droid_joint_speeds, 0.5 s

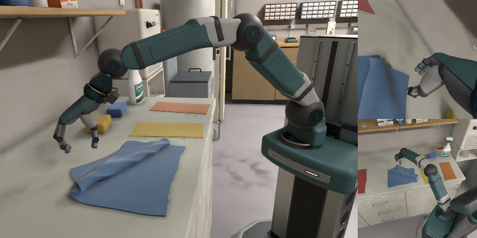R joints 21 36 69 38 0, 714 -233 953, 0 0 -100, 93 -36 0, 52, tips 15 13 125, 21 81 125, 4 81 125. Torso joints 480. Camera 816 417 1262, -50 -78 -38, -83 56 -4

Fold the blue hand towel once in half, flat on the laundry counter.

[-0.01, 0.06, -0.09, 0.04, 0.00, 0.46, 0.000, 0.000, 0.000, 0.000, 0.000, 0.000, 0.000, 0.000, 0.000, 0.000]
